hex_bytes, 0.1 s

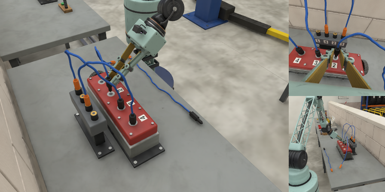R -122 598 718, -64 64 -41, -54 0 84, 24. Camera 798, 0 70 72, 100 0 0

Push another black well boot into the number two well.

7D37FB82A800800800FF7
